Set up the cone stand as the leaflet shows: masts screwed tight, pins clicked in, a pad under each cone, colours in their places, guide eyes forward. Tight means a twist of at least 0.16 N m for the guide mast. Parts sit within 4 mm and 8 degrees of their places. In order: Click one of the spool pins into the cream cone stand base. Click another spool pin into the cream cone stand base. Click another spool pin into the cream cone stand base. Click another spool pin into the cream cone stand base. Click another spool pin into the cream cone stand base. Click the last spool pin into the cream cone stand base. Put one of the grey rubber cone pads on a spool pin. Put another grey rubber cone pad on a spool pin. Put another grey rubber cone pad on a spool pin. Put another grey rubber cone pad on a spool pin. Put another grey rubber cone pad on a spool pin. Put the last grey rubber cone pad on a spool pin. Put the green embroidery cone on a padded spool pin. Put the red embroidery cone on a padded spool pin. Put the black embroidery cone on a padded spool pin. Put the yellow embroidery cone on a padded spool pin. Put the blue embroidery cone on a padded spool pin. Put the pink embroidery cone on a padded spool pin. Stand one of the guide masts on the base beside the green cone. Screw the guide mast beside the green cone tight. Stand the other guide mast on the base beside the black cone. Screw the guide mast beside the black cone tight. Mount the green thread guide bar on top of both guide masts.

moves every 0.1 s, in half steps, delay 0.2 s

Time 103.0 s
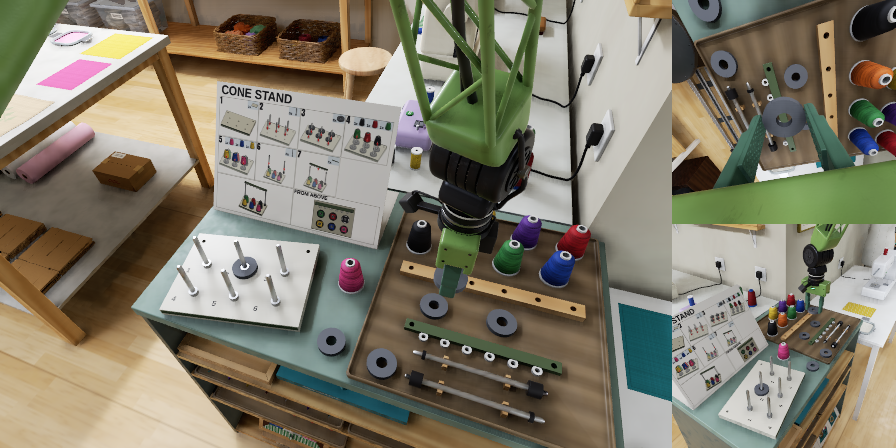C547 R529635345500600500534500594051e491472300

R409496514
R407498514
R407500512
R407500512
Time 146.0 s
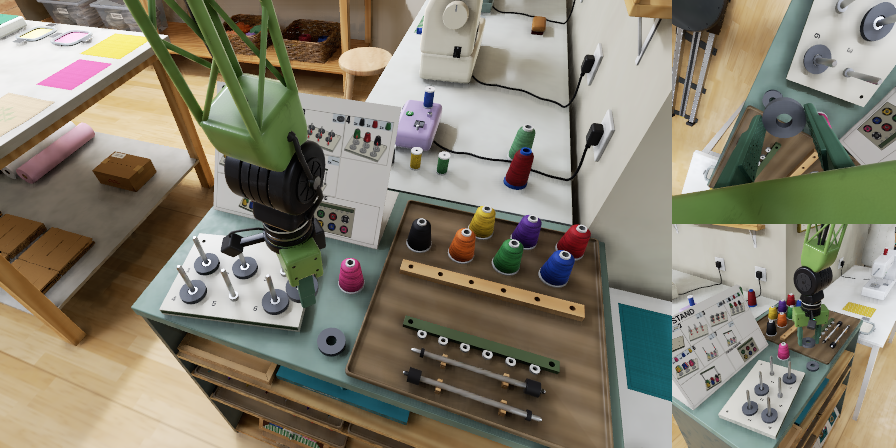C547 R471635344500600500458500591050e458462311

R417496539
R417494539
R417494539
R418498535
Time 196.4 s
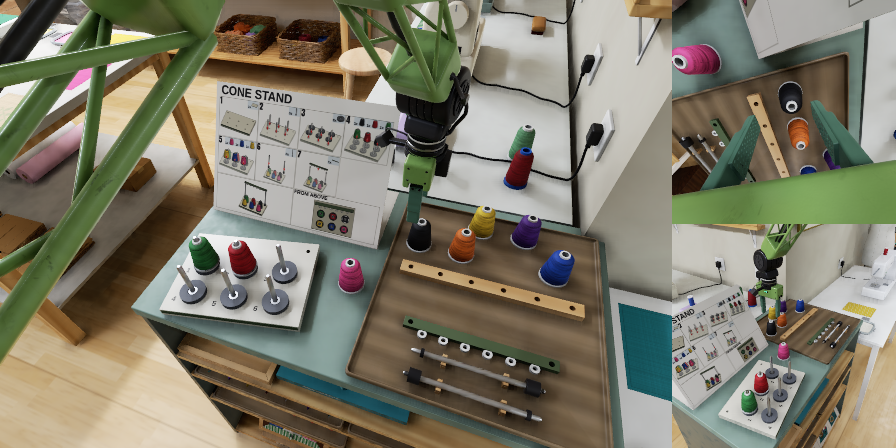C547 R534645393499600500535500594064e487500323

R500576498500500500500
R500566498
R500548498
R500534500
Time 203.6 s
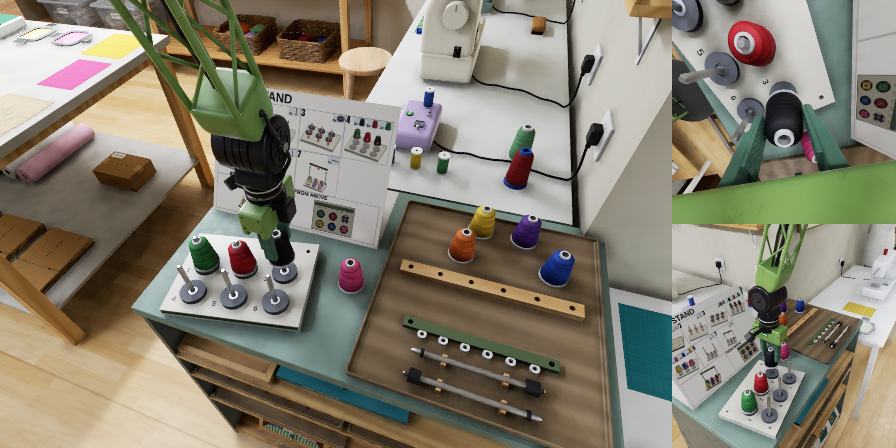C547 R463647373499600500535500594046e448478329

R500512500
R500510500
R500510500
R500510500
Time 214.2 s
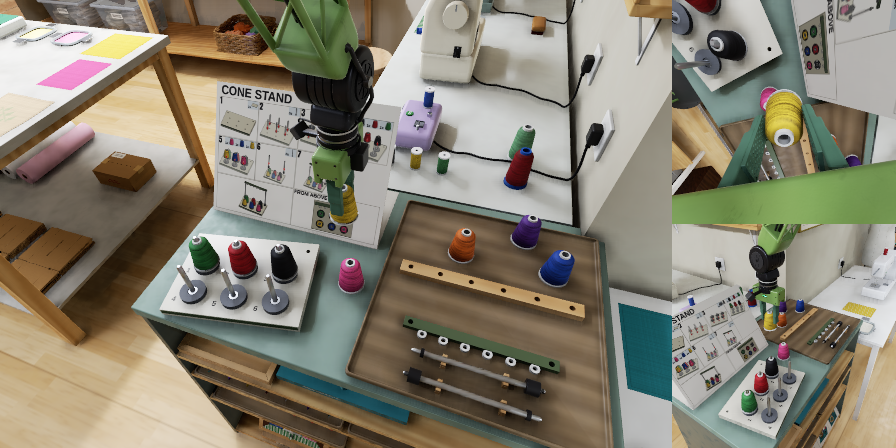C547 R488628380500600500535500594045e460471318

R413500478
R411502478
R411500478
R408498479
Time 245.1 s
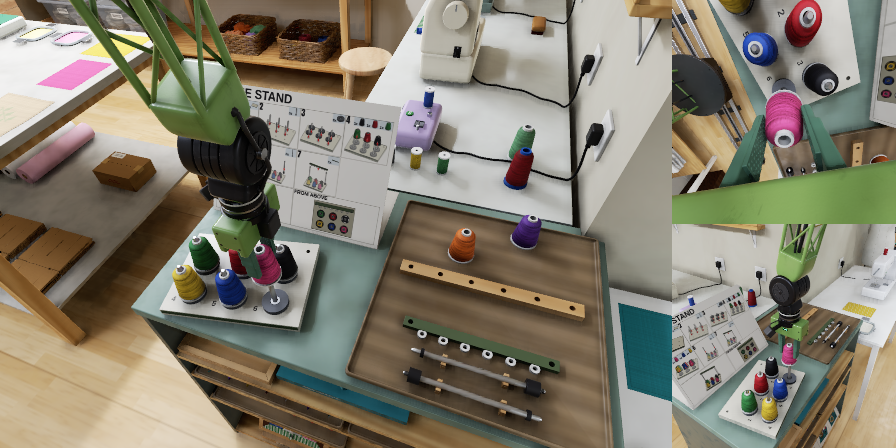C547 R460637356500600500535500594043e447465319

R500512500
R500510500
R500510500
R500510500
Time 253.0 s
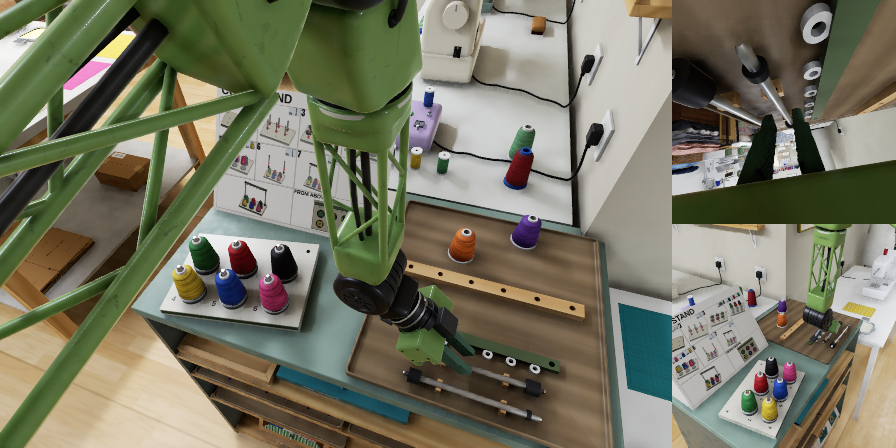C547 R547664321566571474536500593022e494505322

R500502500500500500503
R500508500500500500497
R500512500
R500512500
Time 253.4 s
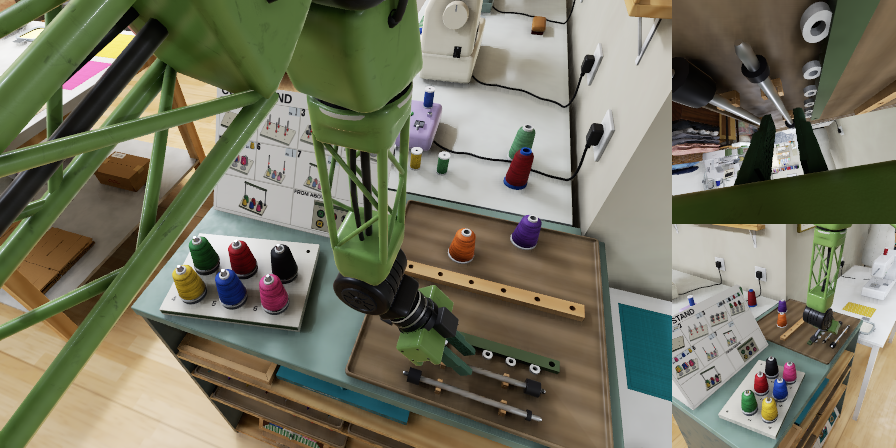C547 R547665321566571474536500593025e494506322

R500512500
R500512500
R500512500
R500512500
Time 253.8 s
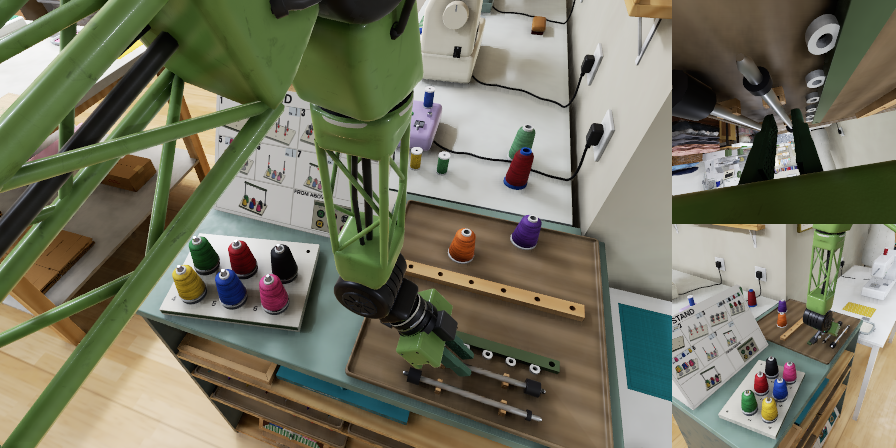C547 R547668321566571474536500593020e495508323

R500512500
R500508500
hold
hold
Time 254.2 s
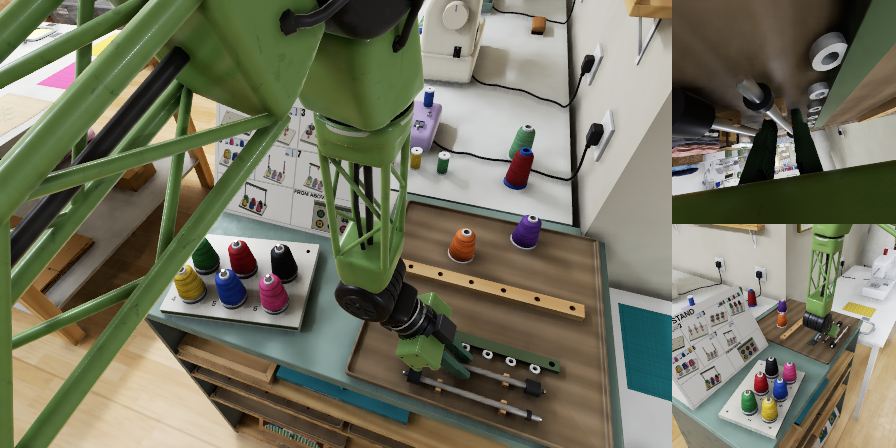C547 R547670321566571474536500593020e495510323

hold
R500502500500500500490
R500502500500500500490
R500502500500500500483
hold
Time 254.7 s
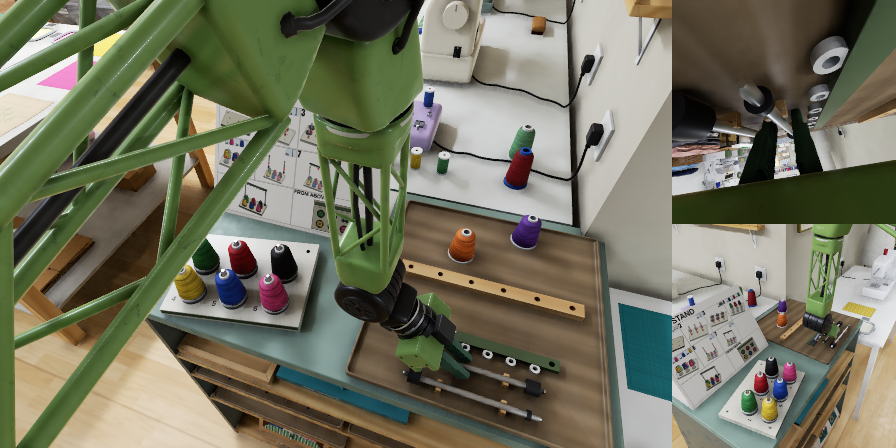C547 R547670321566571474536500593010e495510324

hold
hold
hold
hold
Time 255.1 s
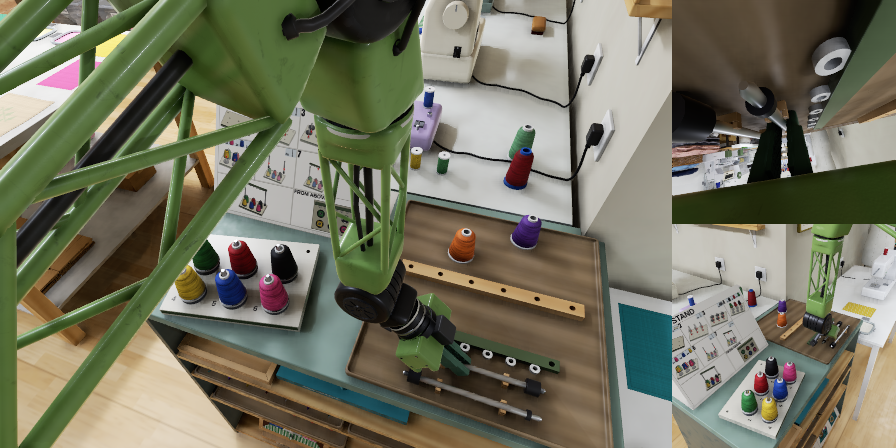C547 R547670321566571474536500593009e495510324

R502488500
R502476502
R499458504
R495448505
R490444506
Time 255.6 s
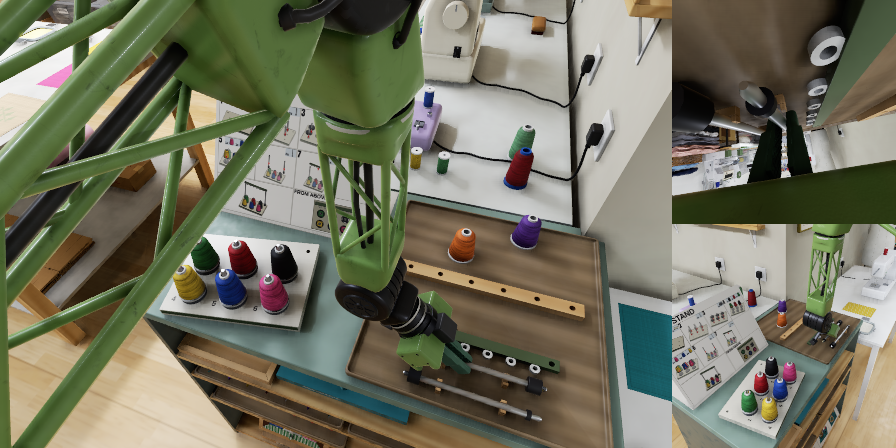C547 R547667321566571474536500593009e494506322

R488448509
R488458509
R492470506
R495486503
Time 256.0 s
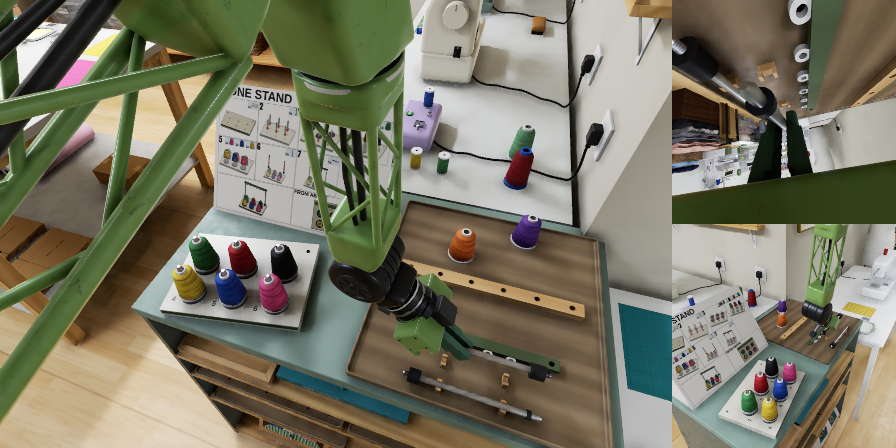C547 R545656323566571474536500593009e489496320

hold
R500500500
hold
R500498500
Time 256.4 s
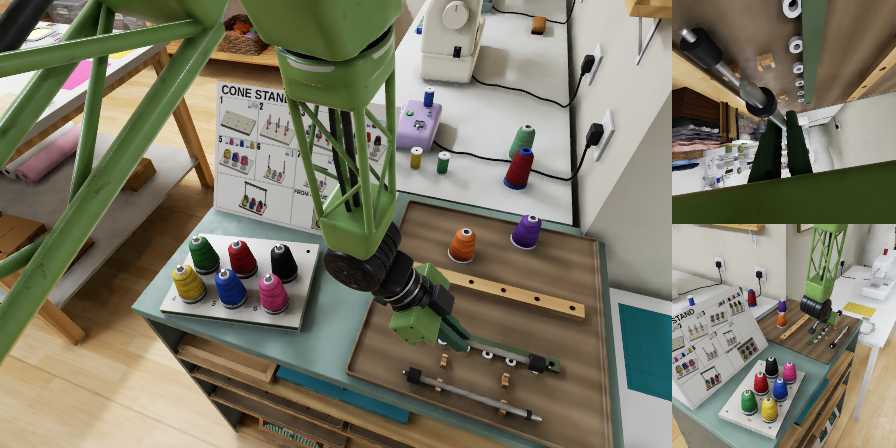C547 R544653324566571474536500593009e488495319

R495496503501500504500
R492492508502498509500
R487488513503498513500
R481486518504496519500
R477482521504496526500
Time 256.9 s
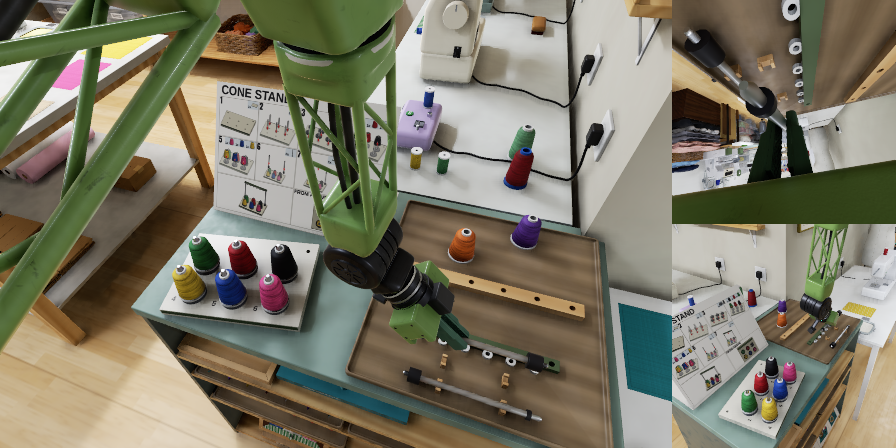C547 R543652325563574475535501593009e488491318

R472478522505496530500
R470474524505494532500
R469472526507494532500
R471474526507494530500
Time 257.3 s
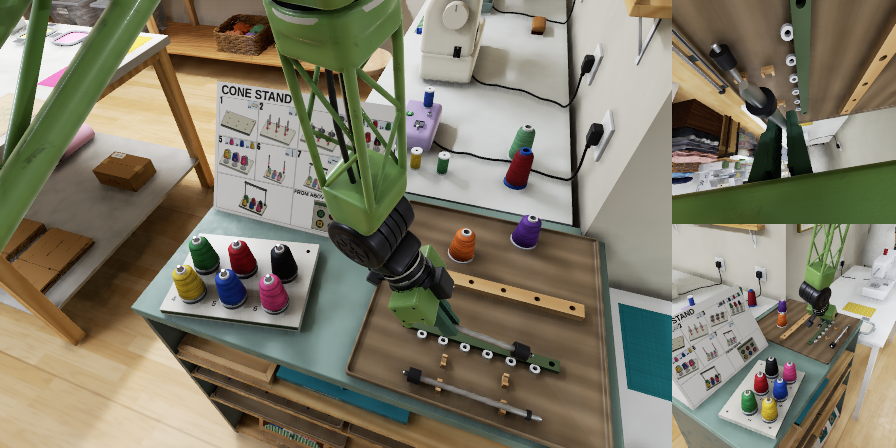C547 R536647330546587480531505595009e486482312

R472476524506494528500
R474478525504496526500
R474478523504496526500
R475478521504496526500
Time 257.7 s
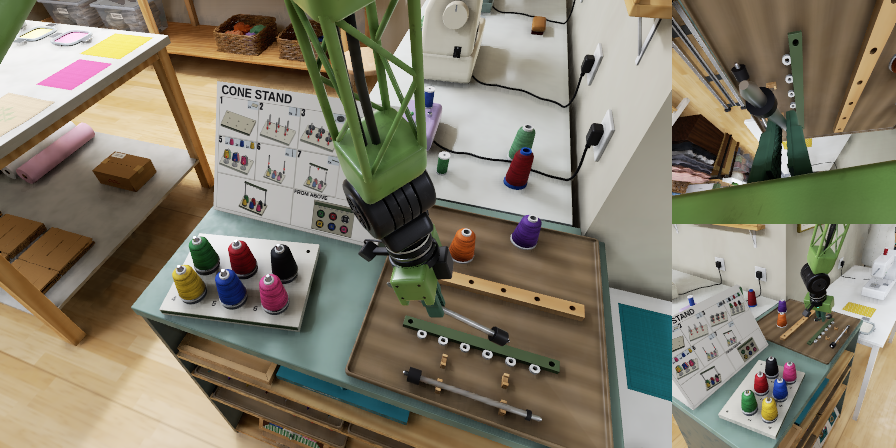C547 R530642335528595486526507596009e485475307

R477478519505496524500
R475478519504496526500
R473476520504496528500
R472472524505494530500
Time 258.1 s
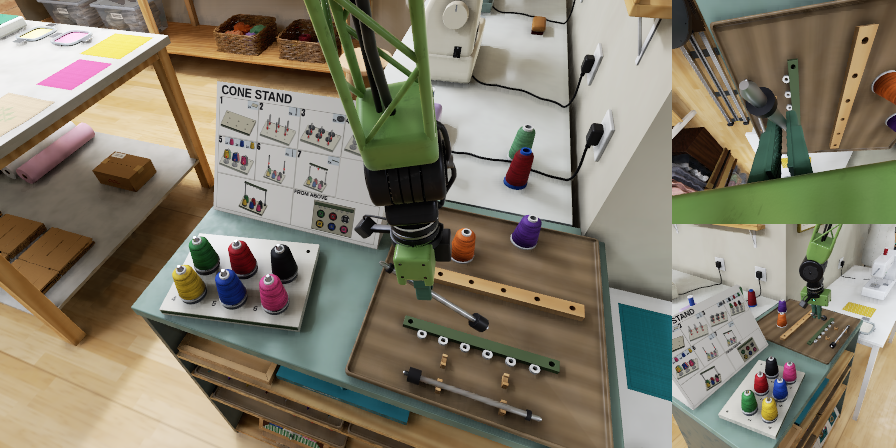C547 R526637339514598489523508597009e485472304

R469470526507494532500
R467468527509494533500
R467468529507494534500
R466466531507494534500
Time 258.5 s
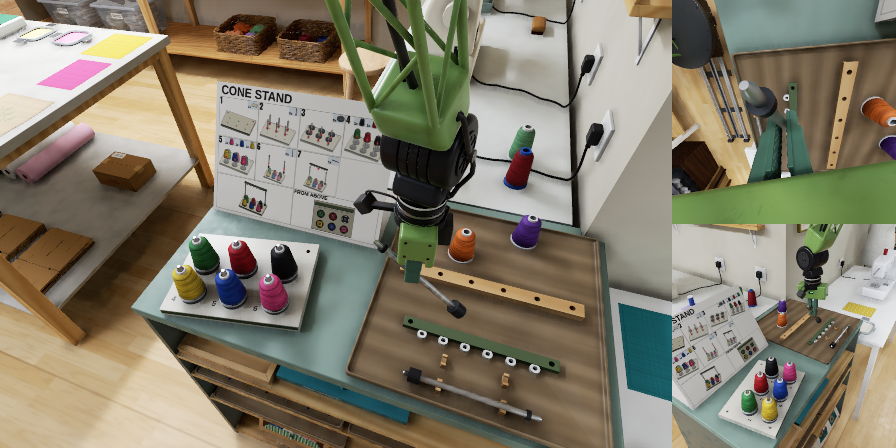C547 R520631344493599493517508598009e486470300

R465466529507494534500
R463464526507494534500
R465464527507494534500
R465464527506494536500
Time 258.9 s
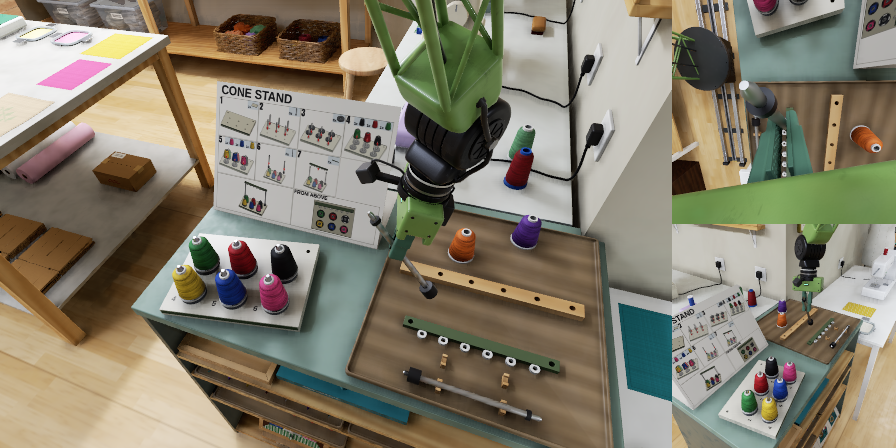C547 R512624350470595497511507599009e488470300

R465462527506494536500
R465462527507494534500
R463464526507494534500
R457466527507494534500
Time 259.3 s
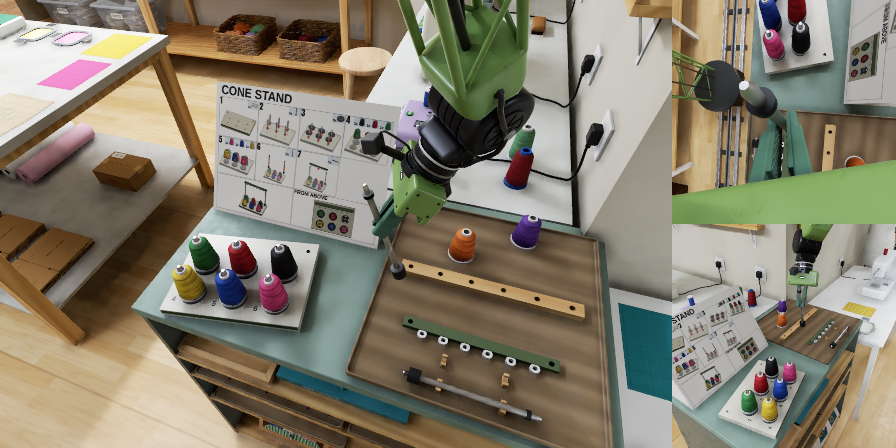C547 R505616356447585499505504600009e491473300

R448470529505494530500
R440478531502490519500
R429488531500488508500
R421496531500486502500
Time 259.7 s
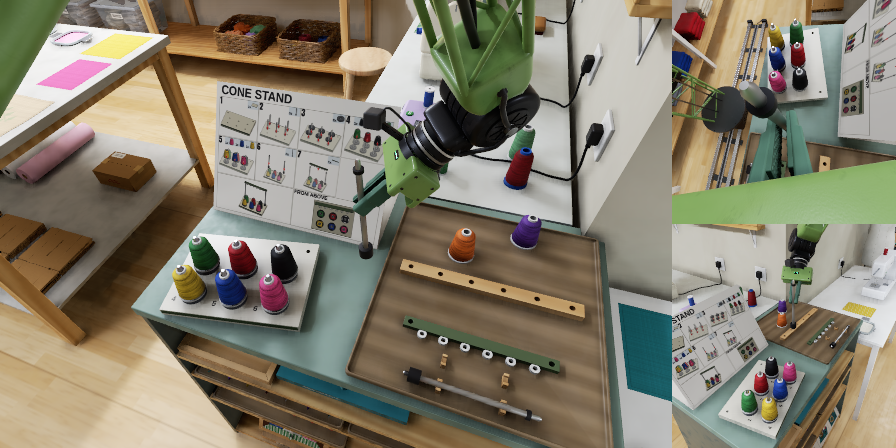C547 R495609362430572500500500600009e490477304

R415500530500486500500
R413500531500486500500
R415500532500486500500
R415498532500486500500
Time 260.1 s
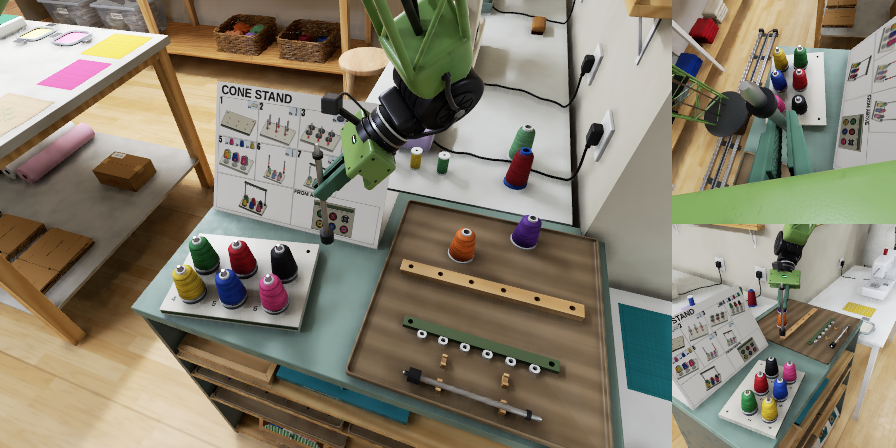C547 R478608369430571492489500599009e479476312

R413498531500486500500
R414498534500486500500
R416500534500486502500
R417500532500486502500
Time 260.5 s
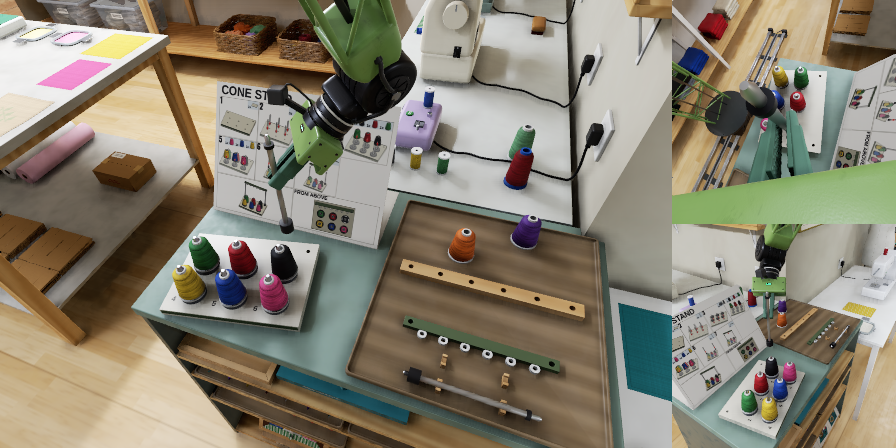C547 R460608376431571485479500598009e466476319

R415498532500486500500
R412498533500488500500
R412498535502488500500
R414498536502486500500
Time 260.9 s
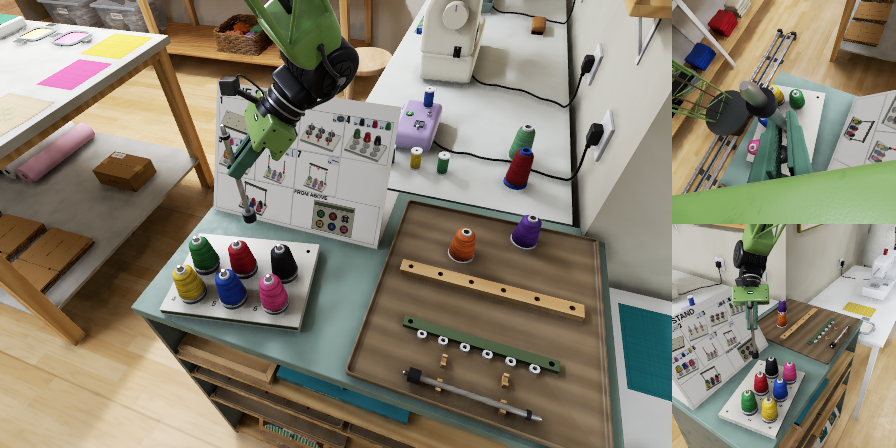C547 R441607383433571477468500595009e453477326

R414498536500486500500
R419508533500486500500
R430518527500488500500
R446532521500492500500
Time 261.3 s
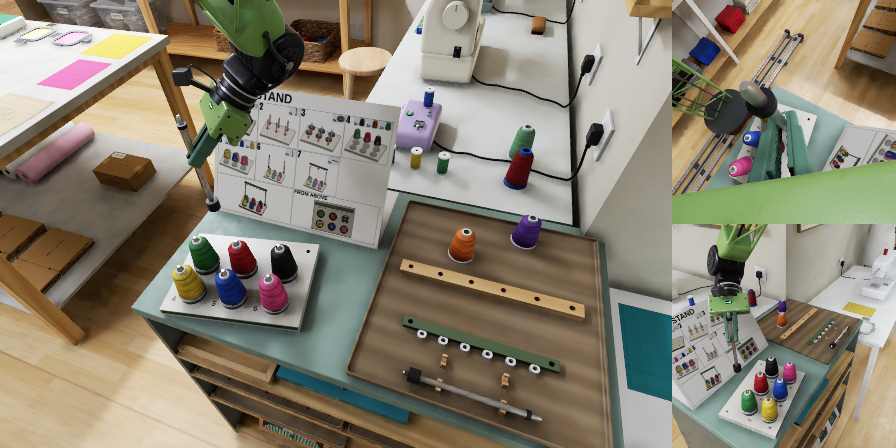C547 R423607390436571471459500591009e440480333

R462548516500494500500
R479568510
R491576504
R496574501
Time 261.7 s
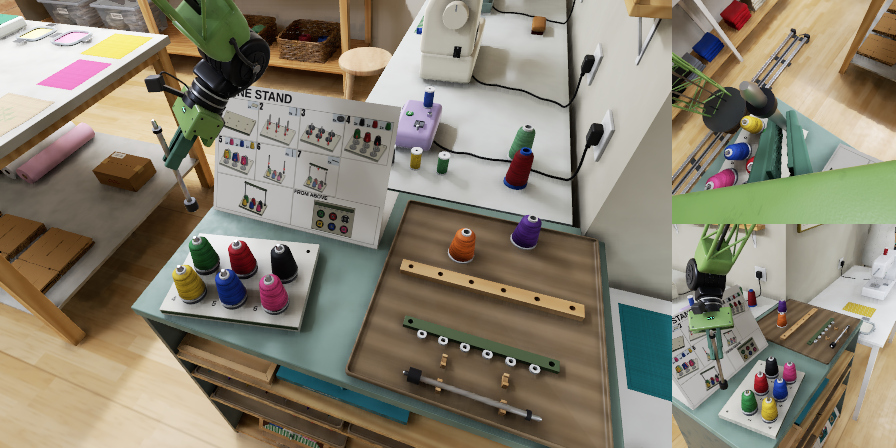C547 R412616395438571467453500588009e434488340

R497564503
R500548502
R504532499
R502516498
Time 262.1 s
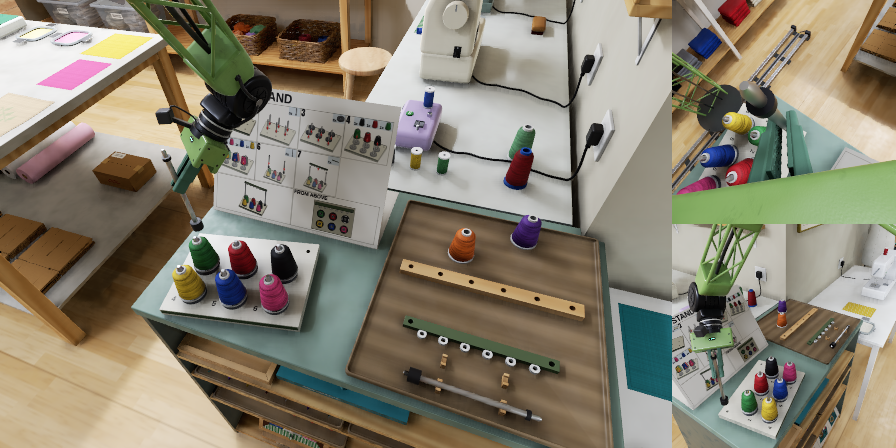C547 R411631395437571467453500588009e435497345

hold
hold
hold
hold
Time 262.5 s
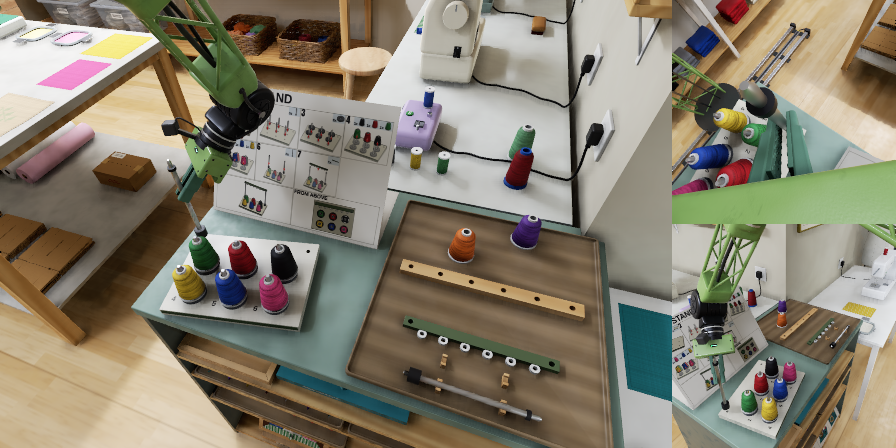C547 R412634395438571467453500588009e435499346

R498502498
R499504496
R499504496
R500506498
R500506498
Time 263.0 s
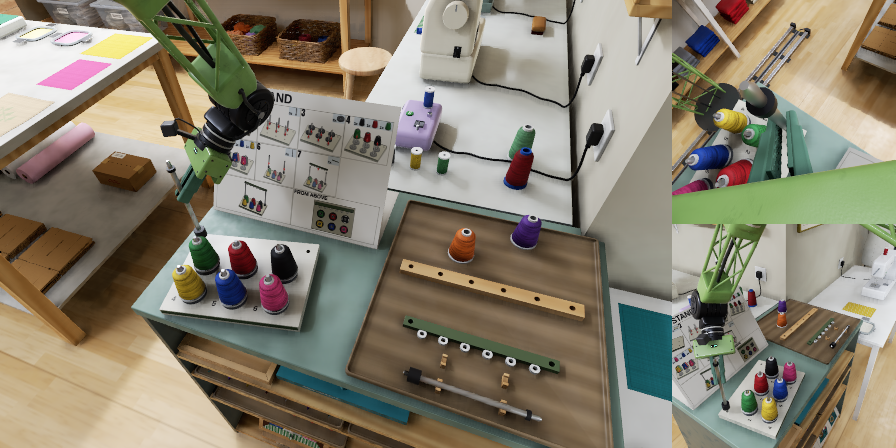C547 R411634394438571467453500589009e435499346

R500508500
R500506500
R500506500
R500504500
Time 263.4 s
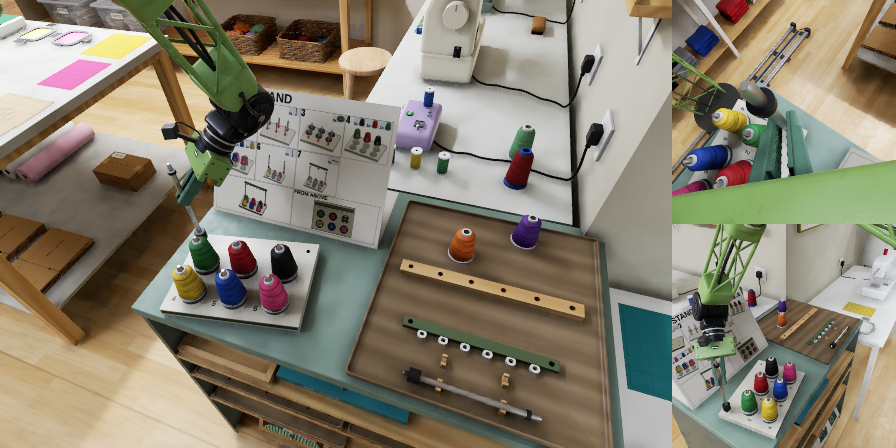C547 R411636394438571467453500588009e435500346

R500504500
R500504500
R500506500
hold
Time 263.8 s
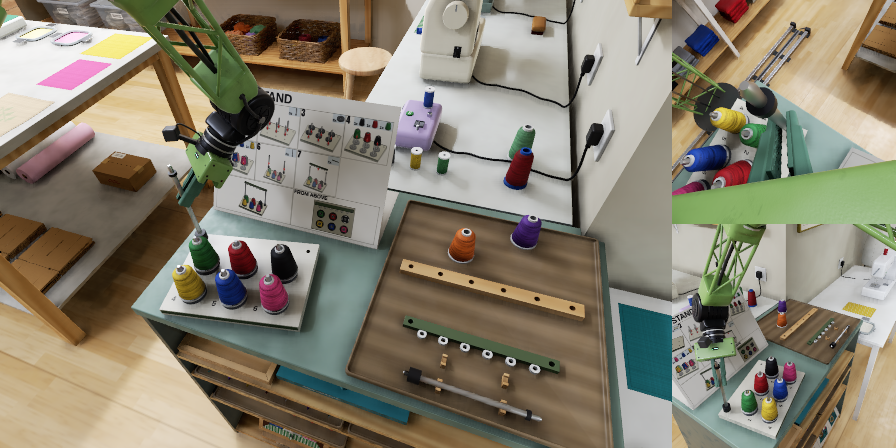C547 R411637394438571467453500588009e436500346

R500504500
R500504500
R500506500
R500500500
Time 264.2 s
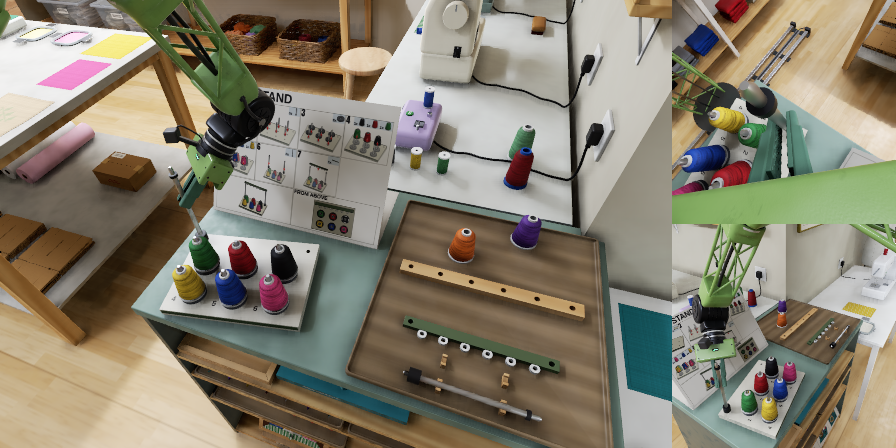C547 R411638394437571467453500589009e436501347

hold
hold
hold
hold
hold
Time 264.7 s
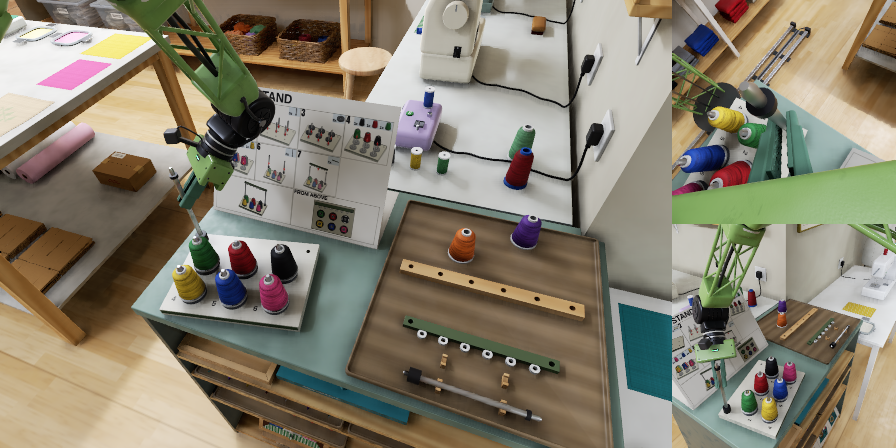C547 R411638394437571467453500588009e436501347

hold
R498500500500506500500
R498500502500514500500
R500500502500520500500
R500500502500522500500
R500500502500522500500
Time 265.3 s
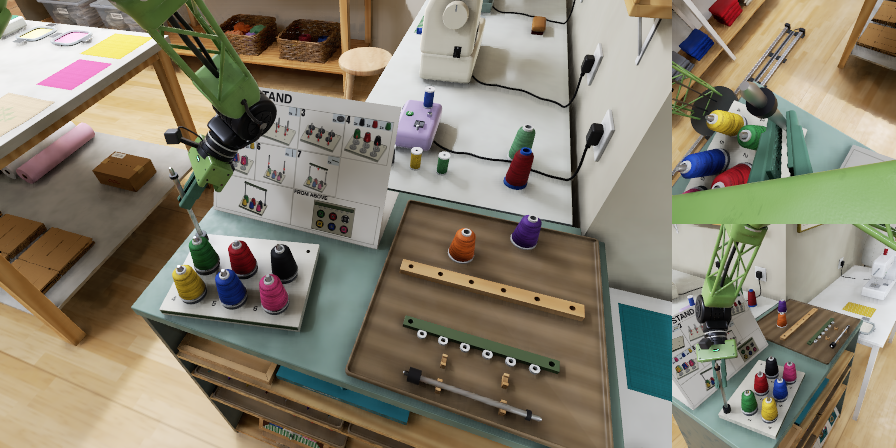C547 R411638395435571473461500592009e437500346

R500502502500524500500
R500502502500528500500
R499502504500530500500
R499502504500530500500
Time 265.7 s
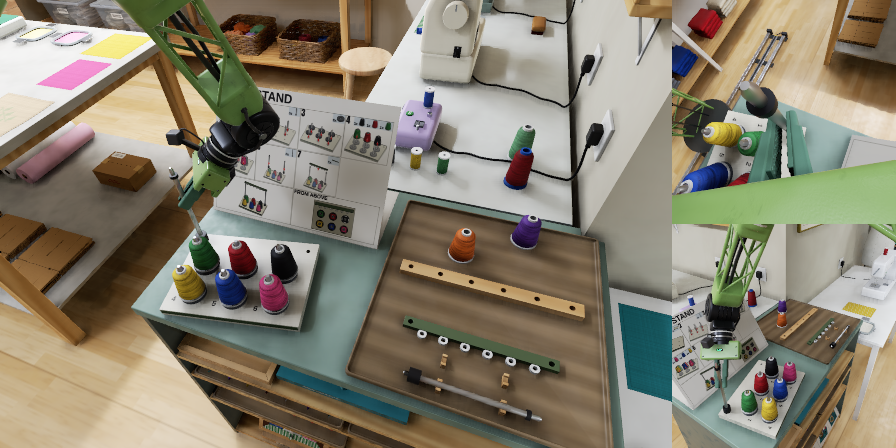C547 R411638396431571485479500598009e439497343

R499502504498530500500
R499502504498532500500
R500502502500532500500
R502502502500532500500
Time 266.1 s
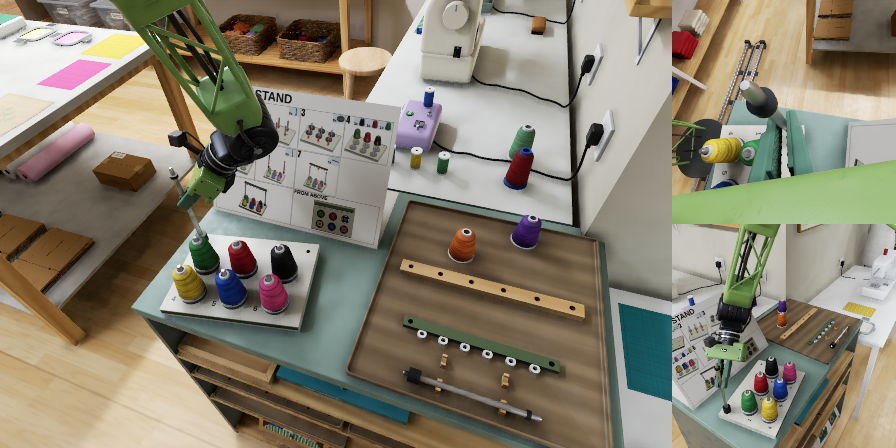C547 R411638397429570503504499600009e441493341

R500500500500498500500
hold
hold
hold
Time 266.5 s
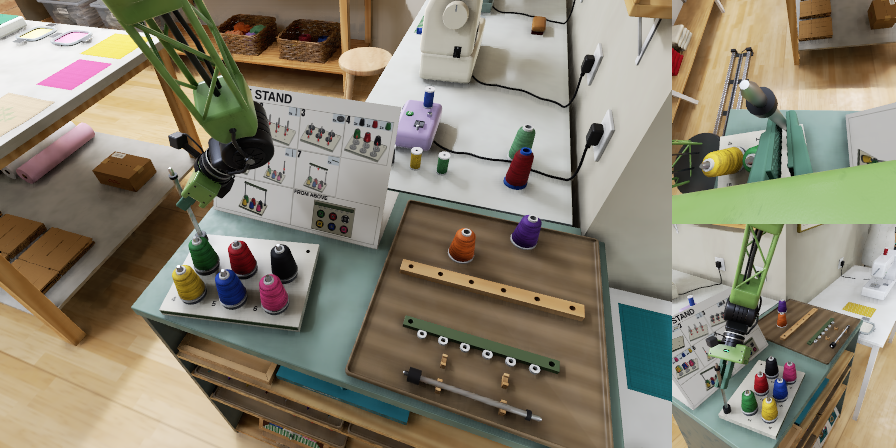C547 R411638397429570504506500600009e441492340

hold
hold
hold
R500498502
hold
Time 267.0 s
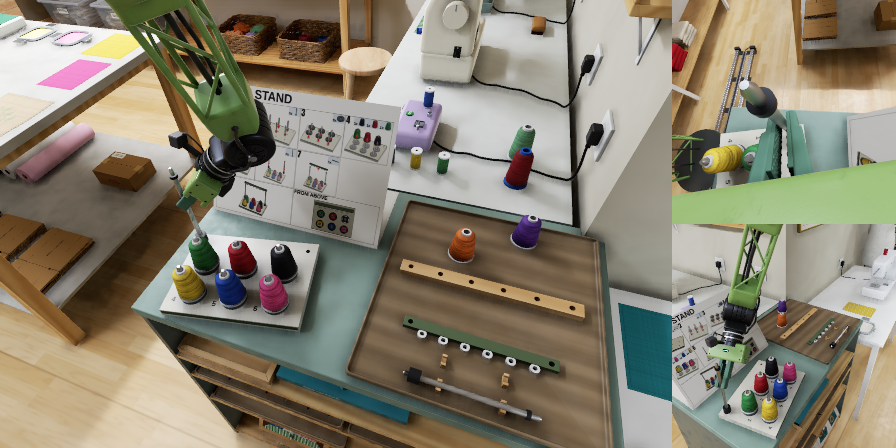C547 R411638397429570505506500600009e441492340

hold
hold
R502500500502500500523
hold
R500502502
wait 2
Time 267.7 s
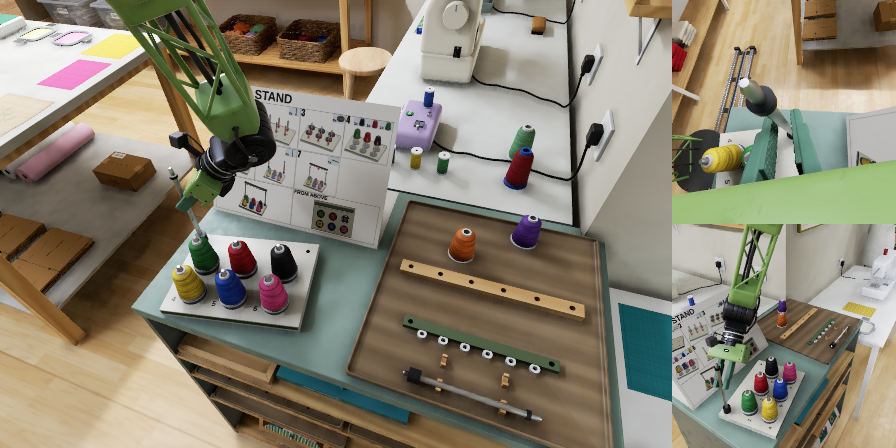C547 R411638397429570505507499600031e441492340

hold
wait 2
R500496498499500496500
R502490498498500491500
R502484498499500485500
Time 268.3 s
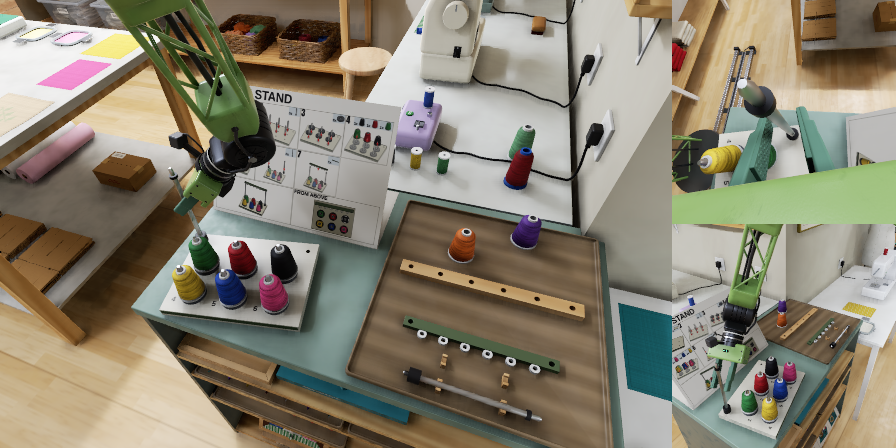C547 R411637397430572505506500600032e441491340

R504480499498500481500
R504474499497500477500
R504470499498500473500
R504472499497502469500
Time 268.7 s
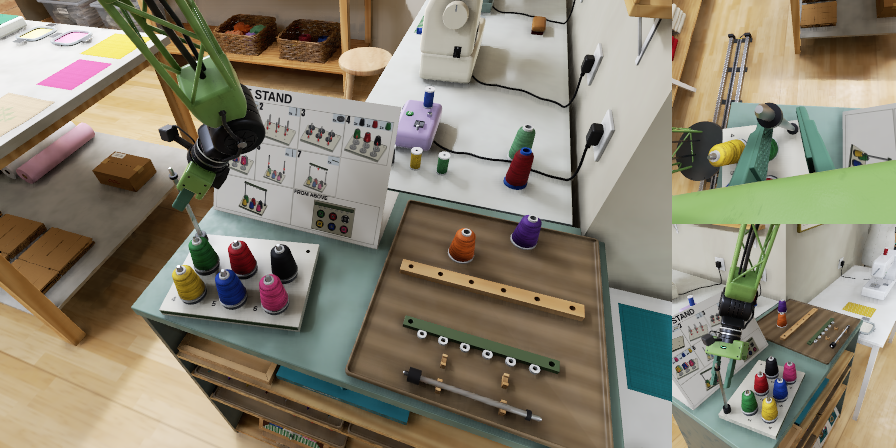C547 R412633397441581504507500600032e436484337

R504474499497502469503
R506482499497500469503
R508490500497498467503
R506492499497500467495
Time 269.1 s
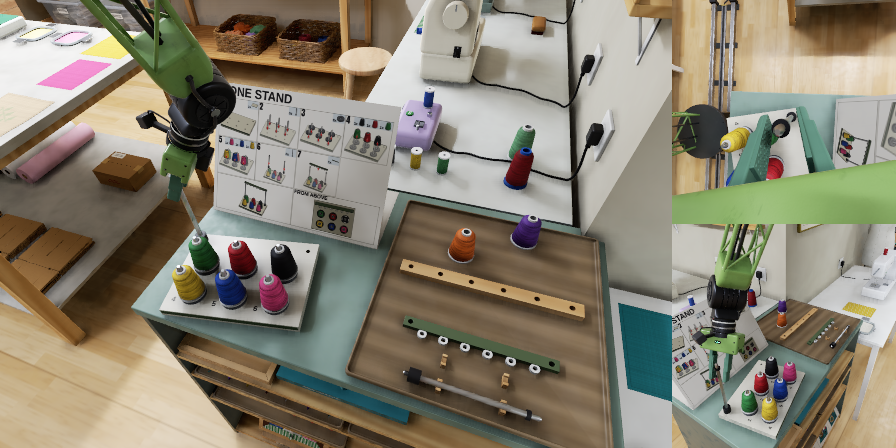C547 R413628396458591503507500600035e427474332

R504492499497500467494
R504492499497500469500
R504492501497500469500
R504494501498500473500
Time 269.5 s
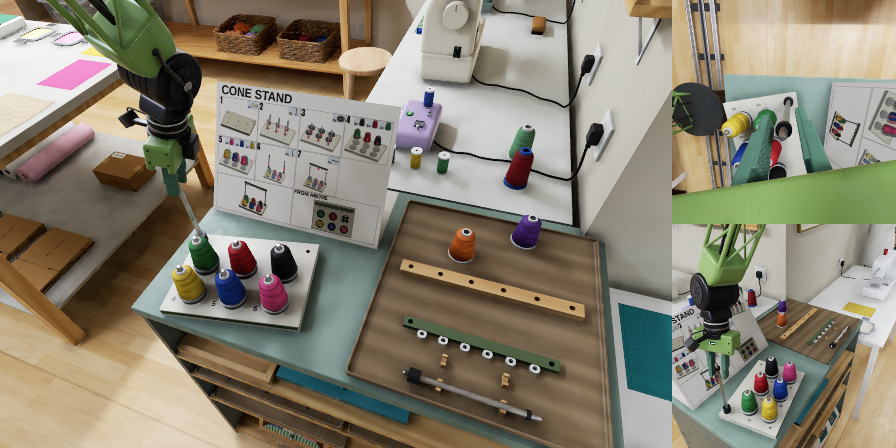C547 R414627396483599501507501600029e418470330

R504494501499500477500
R504496499500500484500
R502496498499500487500
hold
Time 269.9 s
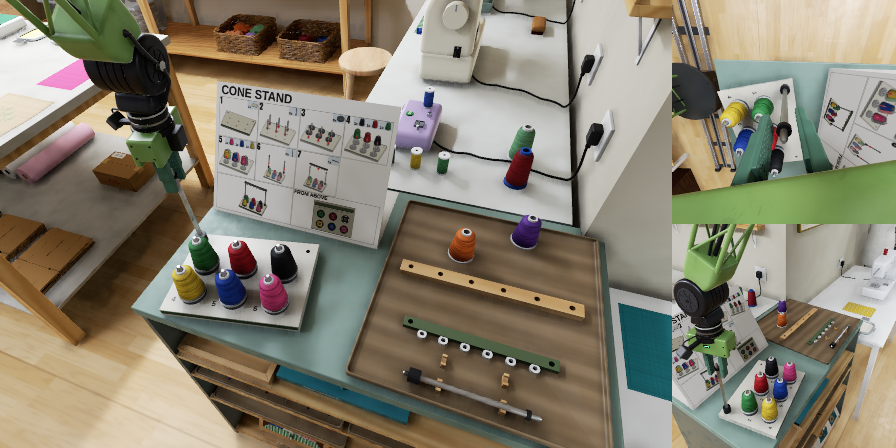C547 R415625396497600500507500600029e412468329

hold
hold
R500500500500500500471
hold
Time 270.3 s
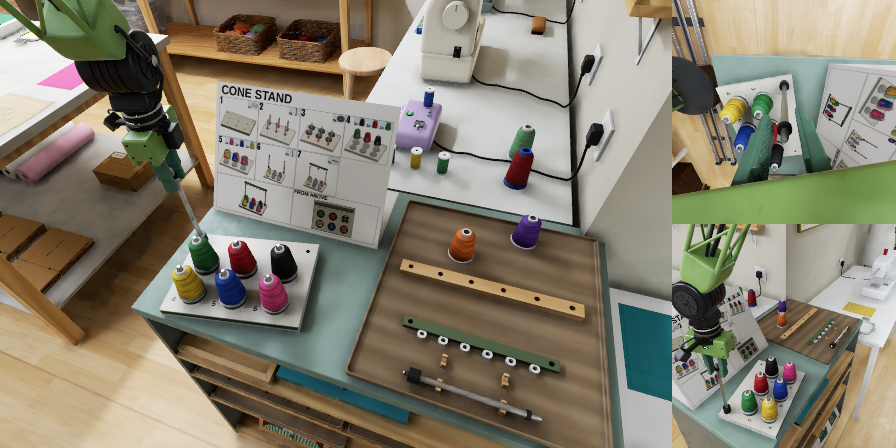C547 R415625396500600500507500600029e410468329

hold
hold
hold
hold
hold
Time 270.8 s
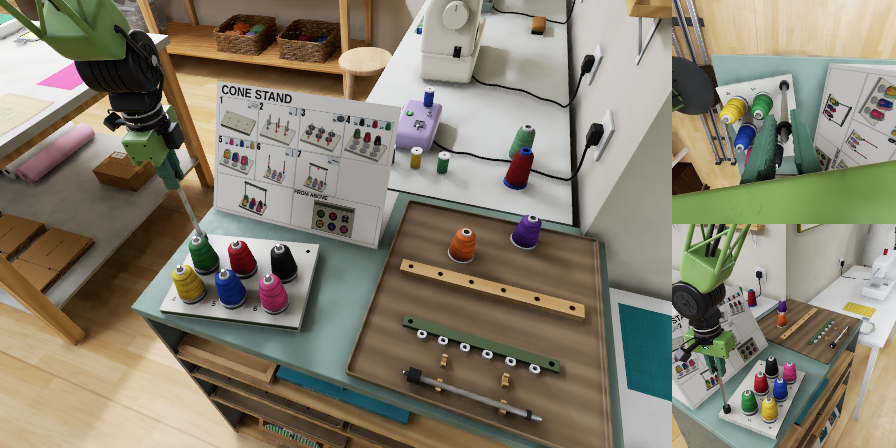C547 R415625396500600500507500600015e410468329

hold
hold
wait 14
R500500500500506500500
R500500500500518500500
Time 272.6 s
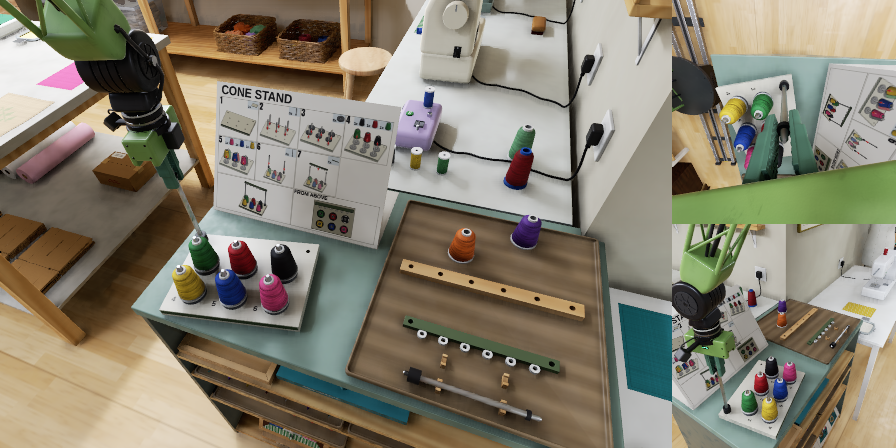C547 R415625396500600500507500600015e410468329

R500500500500528500500
R500500500500532500500
R500500500500532500500
R500500500500532500500
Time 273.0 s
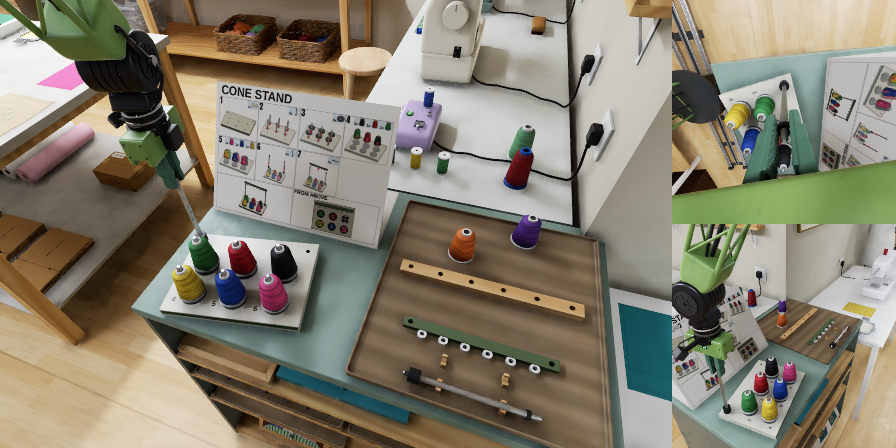C547 R415625397500600500528500596015e410468329

R500500500500532500500
R500500498500530500500
R500500498500530500500
R500500500500532500500
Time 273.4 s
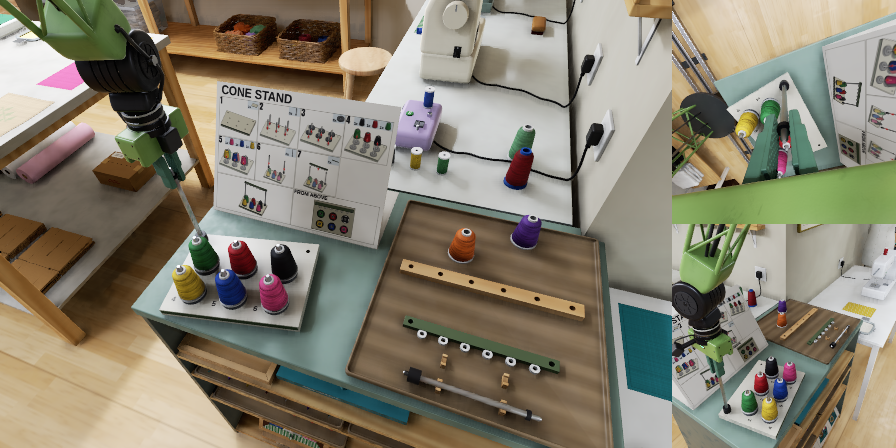C547 R415625397500600500549500587015e410468329

R500500500500532500500
R500500500500532500500
R500500498500530500500
R500500498500530500500
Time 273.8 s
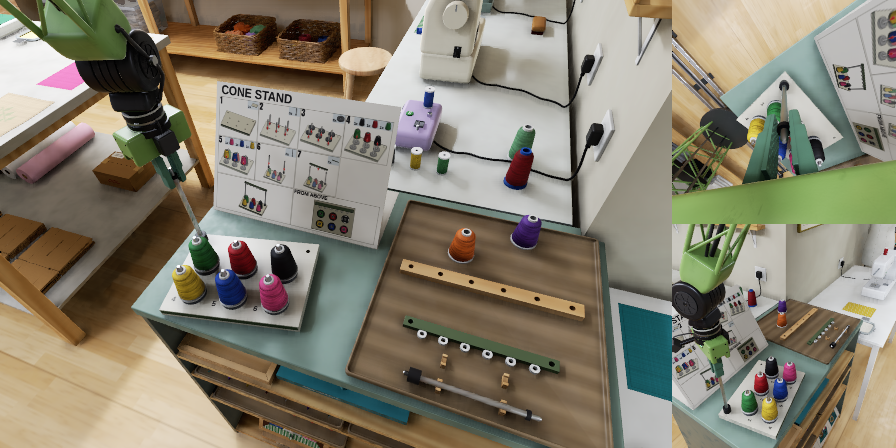C547 R415625397500600500568500573015e410468329

R500500500500532500500
R500500500500532500500
R500500500500530500500
R500500500500530500500
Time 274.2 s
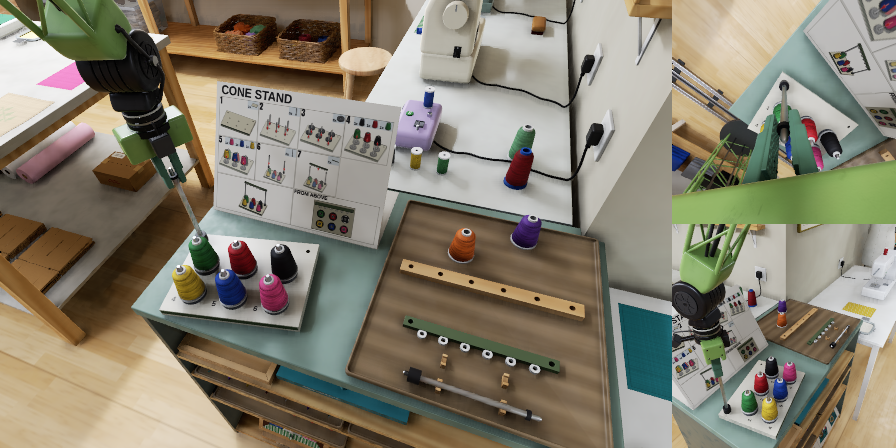C547 R415625397500600500583500556015e410468329

R500500500500524500500
R500500500500512500500
hold
hold
